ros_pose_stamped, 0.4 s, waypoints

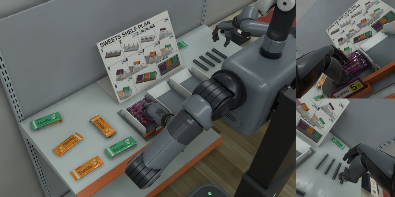R 468 -373 154, 0 0 -100, 100 0 0, 42, tips 17 17 124, 26 76 125, 6 76 125, -13 40 67. L 399 146 38, 49 -2 -87, -87 0 -49, 42, tips 17 -17 124, 26 -76 125, 6 -76 125, -13 -41 63. Base. Camera -307 838 1194, 50 -47 -73, -66 -75 3
right_pose: {position: {x: 0.4683, y: -0.3728, z: 0.1540}, orientation: {x: 0.708, y: 0.706, z: 0.000, w: 0.001}}
right_gripper: {position: 0.0422}
right_thumb: {thumb_x: 0.0167, thumb_y: 0.0172, thumb_z: 0.1237}
right_index: {index_x: 0.0262, index_y: 0.0761, index_z: 0.1250}
right_middle: {middle_x: 0.0056, middle_y: 0.0756, middle_z: 0.1246}
right_ring: {ring_x: -0.0131, ring_y: 0.0399, ring_z: 0.0668}
left_pose: {position: {x: 0.3988, y: 0.1464, z: 0.0381}, orientation: {x: -0.684, y: 0.684, z: -0.186, w: 0.175}}
left_gripper: {position: 0.0422}
left_thumb: {thumb_x: 0.0169, thumb_y: -0.0174, thumb_z: 0.1237}
left_index: {index_x: 0.0262, index_y: -0.0763, index_z: 0.1248}
left_middle: {middle_x: 0.0056, middle_y: -0.0758, middle_z: 0.1246}
left_ring: {ring_x: -0.0132, ring_y: -0.0410, ring_z: 0.0633}
base: {forward: 0.0000, left: 0.0000, turn_left: 0.000}

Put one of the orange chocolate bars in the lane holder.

right_pose: {position: {x: 0.4687, y: -0.3724, z: 0.1549}, orientation: {x: 0.708, y: 0.706, z: 0.000, w: 0.001}}
right_gripper: {position: 0.0424}
right_thumb: {thumb_x: 0.0168, thumb_y: 0.0172, thumb_z: 0.1237}
right_index: {index_x: 0.0267, index_y: 0.0761, index_z: 0.1250}
right_middle: {middle_x: 0.0056, middle_y: 0.0753, middle_z: 0.1245}
right_ring: {ring_x: -0.0133, ring_y: 0.0399, ring_z: 0.0662}
left_pose: {position: {x: 0.3918, y: 0.1460, z: 0.0581}, orientation: {x: -0.683, y: 0.686, z: -0.180, w: 0.176}}
left_gripper: {position: 0.0418}
left_thumb: {thumb_x: 0.0168, thumb_y: -0.0179, thumb_z: 0.1238}
left_index: {index_x: 0.0267, index_y: -0.0764, index_z: 0.1248}
left_middle: {middle_x: 0.0056, middle_y: -0.0761, middle_z: 0.1245}
left_ring: {ring_x: -0.0134, ring_y: -0.0408, ring_z: 0.0654}
base: {forward: -0.0001, left: 0.0000, turn_left: 0.000}
